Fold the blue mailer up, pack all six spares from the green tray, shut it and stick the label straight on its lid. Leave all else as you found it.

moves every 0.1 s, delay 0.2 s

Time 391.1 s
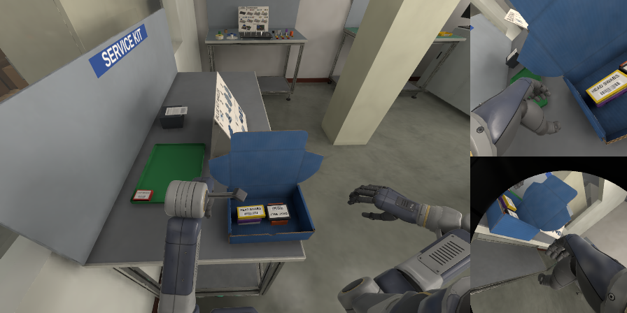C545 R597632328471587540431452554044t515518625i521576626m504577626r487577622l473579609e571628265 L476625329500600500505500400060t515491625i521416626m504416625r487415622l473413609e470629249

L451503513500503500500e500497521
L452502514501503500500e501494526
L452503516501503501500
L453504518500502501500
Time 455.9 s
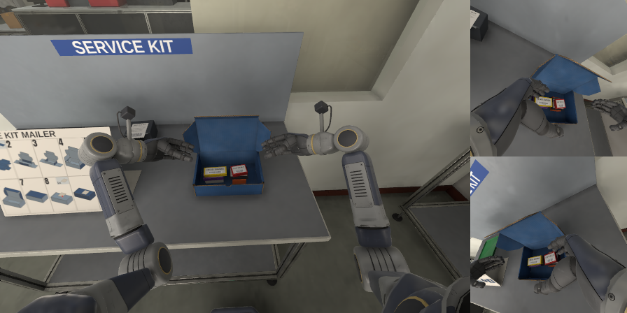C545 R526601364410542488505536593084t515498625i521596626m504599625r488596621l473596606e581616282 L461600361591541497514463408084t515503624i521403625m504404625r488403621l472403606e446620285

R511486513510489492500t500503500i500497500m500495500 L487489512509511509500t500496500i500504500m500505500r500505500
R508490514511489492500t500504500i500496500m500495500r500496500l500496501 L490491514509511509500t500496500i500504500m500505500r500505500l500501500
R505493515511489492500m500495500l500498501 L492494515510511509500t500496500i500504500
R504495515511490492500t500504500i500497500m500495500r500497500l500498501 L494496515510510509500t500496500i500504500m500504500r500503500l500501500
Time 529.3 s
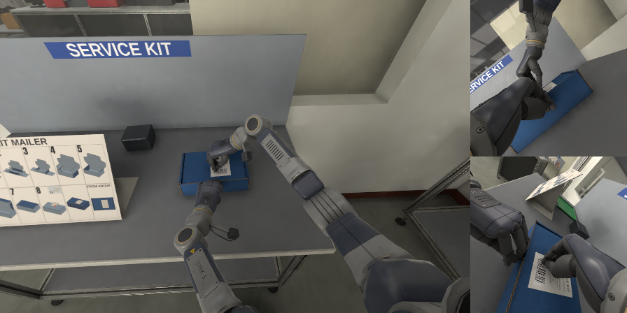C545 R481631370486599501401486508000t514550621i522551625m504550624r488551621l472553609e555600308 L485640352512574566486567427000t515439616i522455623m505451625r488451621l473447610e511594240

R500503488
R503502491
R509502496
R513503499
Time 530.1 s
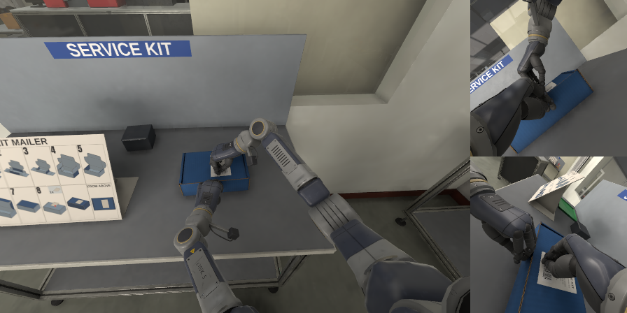C545 R486631367485599501401485507000t514550621i522551625m504551624r488551621l472553609e558604305 L485640352512574566486567427000t515439616i522455623m505451625r488451621l473447610e511594240

R514503500
R514503501
R514502501
R511502500
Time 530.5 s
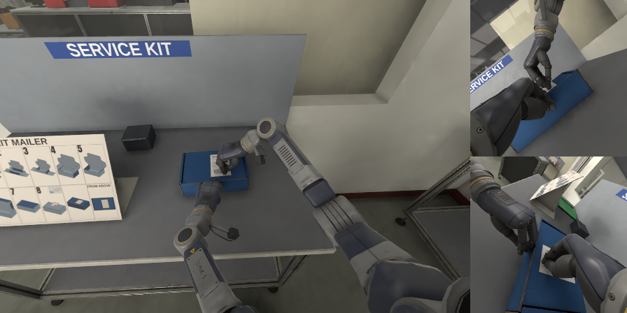C545 R491631367485599501401485507000t514550621i522551625m504551624r488551621l472553609e561604304 L485640352512574566486567427000t515439616i522455623m505451625r488451621l473447610e511594240

hold
hold
hold
hold
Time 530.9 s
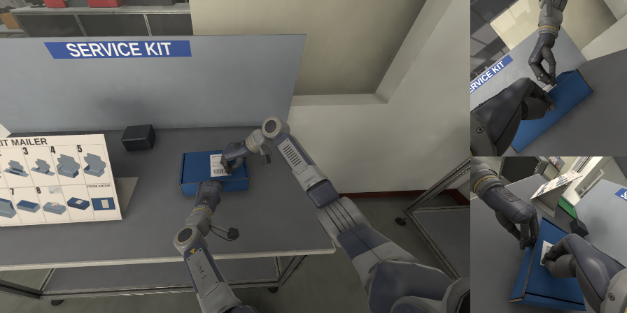C545 R495631367485599501401485507000t514550621i522551625m504551624r488551621l472553609e563604304 L485640352512574566486567427000t515439616i522455623m505451625r488451621l473447610e511594240

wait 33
R500496499 L499499494
R501488499t505522488i497484492 L498497489
R504479498500501500500t505521488m501493496 L495494485
R509475495500502500500t505522487i497484492 L492490482500501500500i497512494
R515472491500504501500t504512493i496491495m501497498r499503500l500504500 L487482480499502500500t503499498i498506496m500503497r500496500l499497500
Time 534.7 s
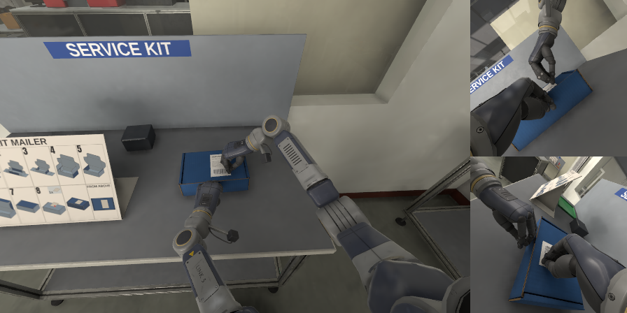C545 R495629367486599501401486508000t514550621i523551625m504551624r488551621l472553609e563604304 L484640349512575566486567427000t515439616i522455623m505451625r487449622l473447610e511593238

R521469489501505502500t502499500i498498499m500501500r499504500 L483475481499503500500t501511504i499499499m500499499
R526469487501507503500t503480504i501516502m500512501r500511500l500512500 L480470483499503500500t501529508i500483503m500488501r500489500l500490500
R529469486500508503500t502486504i500507501m500505501r500505500l500505500 L478467484498504500500t501524508i501487503m500493501r500496500l500496500
R530470486500507503500t502479504i500513500m500510500r500510500l499510500e520501491 L475466485498504500500t501531509i500482504m500491501r500491500l500490500
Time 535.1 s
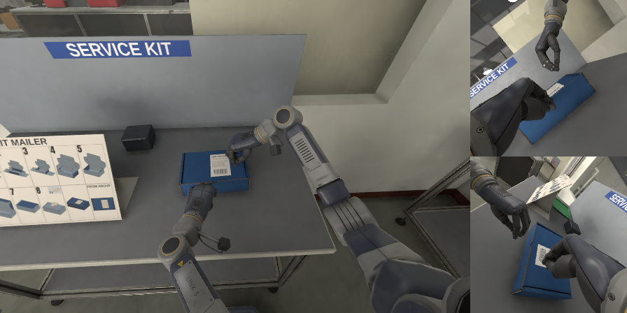C545 R502617365484599503402484513000t513550621i521551625m504552625r487553621l472555609e568604303 L479632342514575565484566427000t514439616i521456622m504450624r487447622l472445610e512591235

R530473485500507503500t500493501i500502499m501502500r500502500l500502500 L472467486498504500500t501526509i501486504m500491502r500499500l500498500
R530478484500507502500t500489500i500509500m500510500r500510500l501509500 L468467489499504500500t501534510i500478505m500483503r500491500l501492500
R530482483500507502500t500497500i500502500m500503500r500502500l501502500 L466469491499504500500t501527510i501484505m500489503r500500499l500500499
R528485484500507502500t500490500i500510500m500510500r500510500l501510500 L467471492498504500500t501535510i501479505m499482503r500492500l500493499
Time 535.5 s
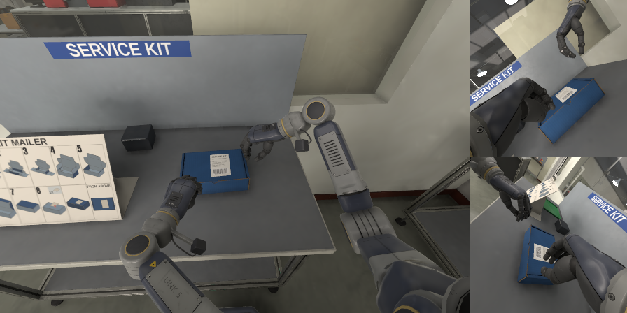C545 R515604359480598506405479524016t515532625i521563625m504562625r487563621l471565610e576605298 L468617335517577562480564426000t514441614i521455620m504449622r487438622l472436610e512592240

R525488485500506502500t500497500i500503500m500502500r500502500l500503500 L470474493499503500500t501529511i501482506m500490504r500502500l500501500e467533540
R519492488500504502500t500490500i500510500m500510500r500510500l500510499 L477479494499503500500t501537510i502475506m499482504r500493500l500493500e464533527
R514494491500503501500t500484500i500515500m500515500r500514500l500515499 L484485494t500542510i501471507m500483503r500488500l500487500e466528517
R508496494500502500500t501477500i500523500m500523500r501519501l500519498 L491492496500501500500t500544510i501460507m501471502r500483501l499478500e480515508
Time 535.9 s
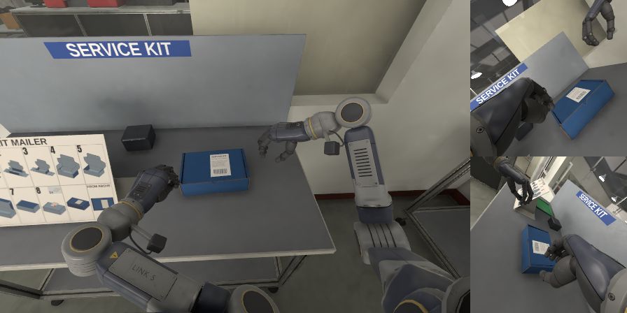C545 R528597352477597509409475534032t515524624i521571625m504571625r487571622l473573610e582608292 L454604332519578559475562426000t513443614i521455619m503442623r487433622l472431609e501605258

Rt501476500i500525500m500524500r501521500l500519496 Lt503538503i499464502m501473501r500479501l499477497
Rt500479498i500518499m500521500r500520500l500515494 Lt502530500i499469499m501475501r500477500l501480493
Rt500487498i500509499l500510495 Lt502523499i499479498m500480500r500478499l502489495
Ri500504499r500509499l500506497 L499500499t500513498m500488499r500486499l501492496
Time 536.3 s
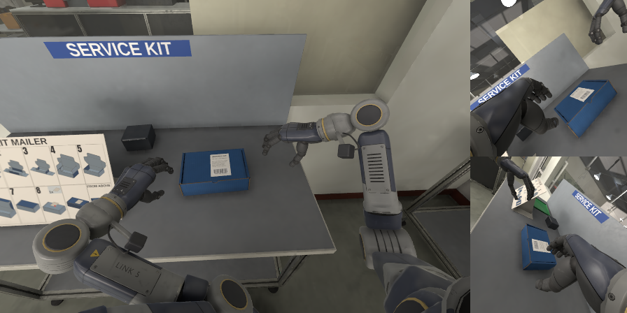C545 R532595350476597510411474537079t515501625i521595626m504594626r488591622l472594607e583609290 L450600331520579558474561426058t514488625i522415626m504414626r487416623l471409609e492613263

Ll499495497
hold
R498500499
Lt500501500
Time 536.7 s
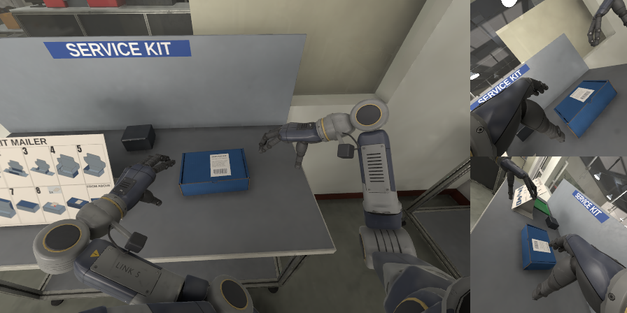C545 R532596350476597509411474537096t515488623i521604625m504606626r488606622l472604602e583609290 L450600331520579558474562426096t515511623i521394624m504394626r487394622l473397603e492613263

hold
hold
hold
hold
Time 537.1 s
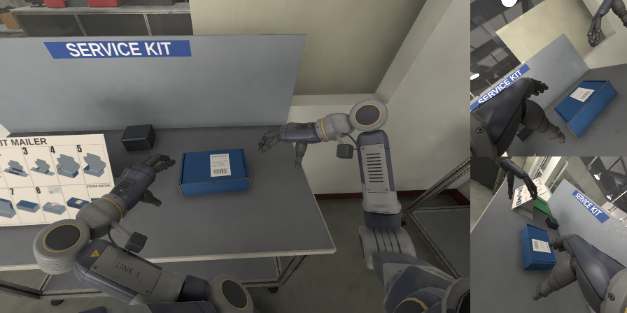C545 R531596350476597509411474537096t515488623i521604625m504606626r488607621l472604602e583609290 L450601331520579558474562426096t515512623i521394624m504394625r487394622l472398603e492613263

hold
hold
hold
hold
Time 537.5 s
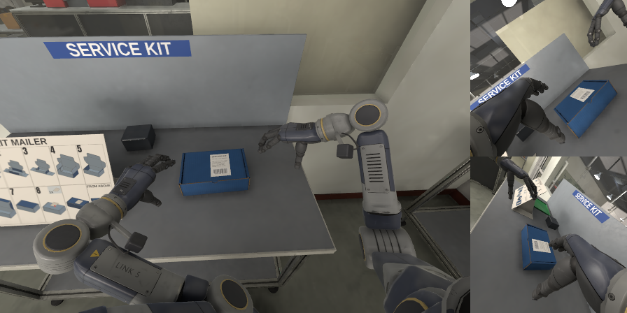C545 R531596350476597509411474537096t515488623i521604625m504606626r488607621l472604602e583609290 L450600331520579558474562426096t515512623i521394624m504394625r487394622l472398603e492613263

hold
hold
hold
hold
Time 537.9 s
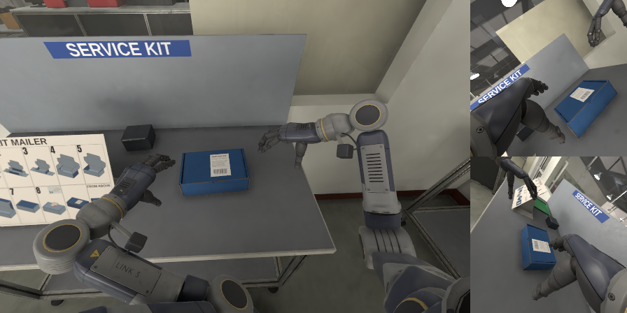C545 R531596350476597509411474537096t515488623i521604625m504606626r488607621l472604602e583609290 L450600331520579558474562426096t515512623i521394624m504394625r487394622l472398604e492613263

done
